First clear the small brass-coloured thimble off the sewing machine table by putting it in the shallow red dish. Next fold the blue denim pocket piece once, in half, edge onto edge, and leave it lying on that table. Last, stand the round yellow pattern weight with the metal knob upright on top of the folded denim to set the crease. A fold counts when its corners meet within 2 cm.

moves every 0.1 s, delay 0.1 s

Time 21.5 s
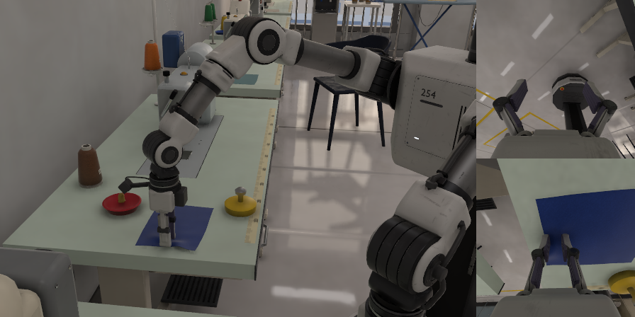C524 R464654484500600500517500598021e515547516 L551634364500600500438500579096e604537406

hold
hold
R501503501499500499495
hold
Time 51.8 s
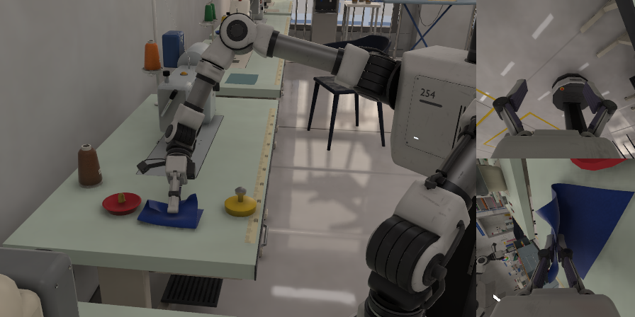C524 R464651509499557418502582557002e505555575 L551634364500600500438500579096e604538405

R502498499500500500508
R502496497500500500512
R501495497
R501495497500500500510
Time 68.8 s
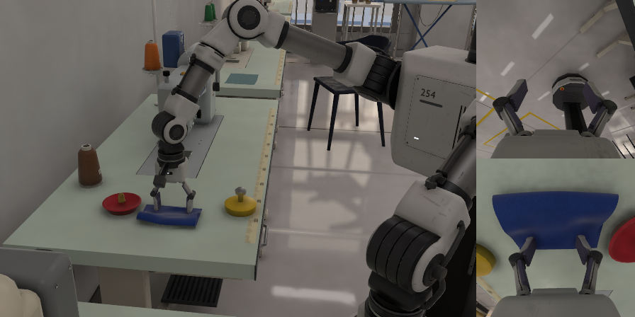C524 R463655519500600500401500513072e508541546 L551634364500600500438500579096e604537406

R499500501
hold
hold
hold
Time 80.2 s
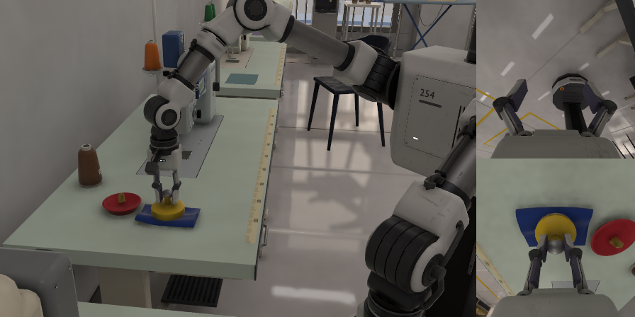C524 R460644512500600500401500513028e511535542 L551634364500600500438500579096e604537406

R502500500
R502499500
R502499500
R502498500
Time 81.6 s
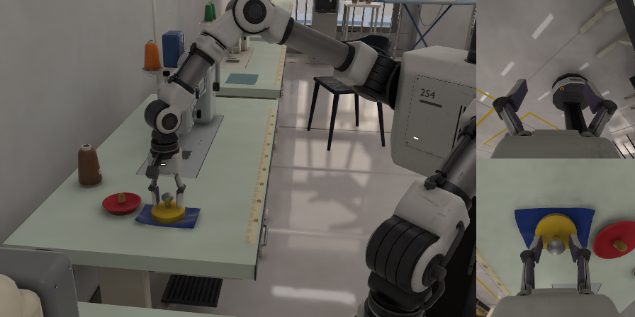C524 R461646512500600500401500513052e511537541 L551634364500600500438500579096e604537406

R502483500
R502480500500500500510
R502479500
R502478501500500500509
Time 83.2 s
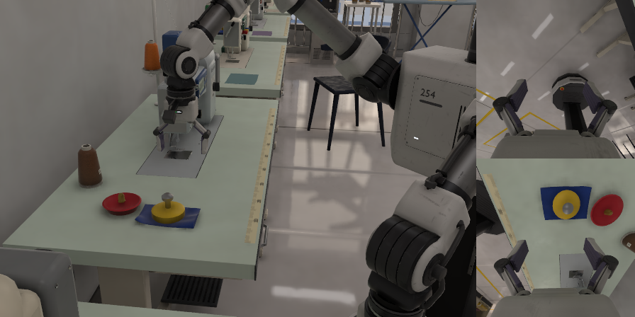C524 R470616520500600500401500513096e523517559 L551634364500600500438500579096e604538405

hold
hold
hold
hold
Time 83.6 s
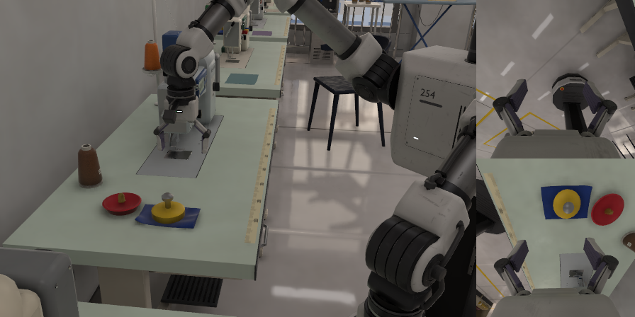C524 R470616520500600500401500513096e523517560 L551634364500600500438500579096e604538406

hold
hold
hold
hold
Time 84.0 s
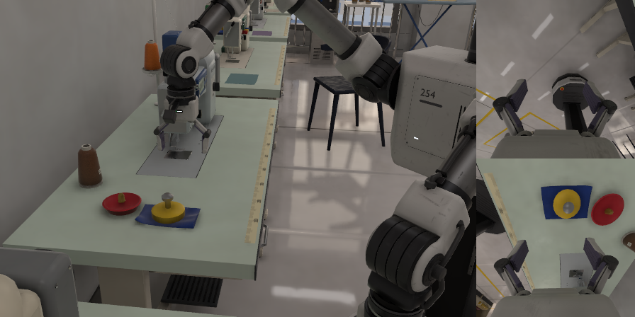C524 R470616520500600500401500513096e523517560 L551634364500600500438500579096e604537406

done
